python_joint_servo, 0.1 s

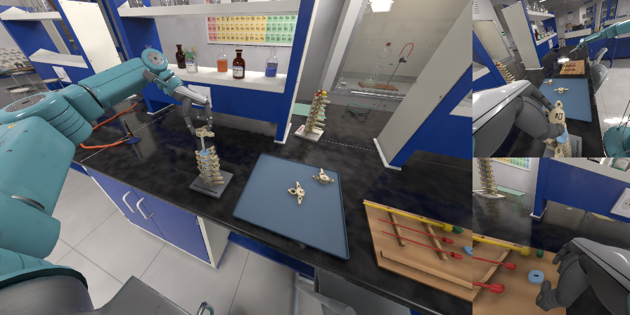R joints 72 62 -85 38 136 -44 -25, 564 -559 46, 11 42 -90, 97 -24 0, 25, tips 16 19 107, 16 74 108, 6 43 74. L joints 101 56 -84 64 132 -88 -31, 497 316 271, -38 -30 -88, -61 79 0, 18, tips 15 -23 125, 14 -68 126, 6 -45 64. Torso joints 359. Base. Head 23 40. Camera 129 34 526, 71 30 -64, 40 -92 0
right.servo_j([1.264, 1.077, -1.485, 0.672, 2.380, -0.762, -0.433])
right.gripper.move(0.025)
right.move_thumb(0.016, 0.019, 0.107)
right.move_index(0.016, 0.074, 0.108)
right.move_middle(0.006, 0.043, 0.074)
left.servo_j([1.761, 0.978, -1.464, 1.121, 2.308, -1.543, -0.533])
left.gripper.move(0.018)
left.move_thumb(0.015, -0.023, 0.125)
left.move_index(0.014, -0.068, 0.126)
left.move_middle(0.006, -0.045, 0.064)
torso.move(0.359)
base.move(0.000, 0.000, 0.000)
head.move(0.407, 0.693)

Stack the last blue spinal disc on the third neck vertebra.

left.servo_j([1.747, 0.982, -1.463, 1.127, 2.307, -1.533, -0.539])
left.gripper.move(0.003)
left.move_thumb(0.016, -0.035, 0.122)
left.move_index(0.016, -0.057, 0.123)
left.move_middle(0.006, -0.045, 0.063)
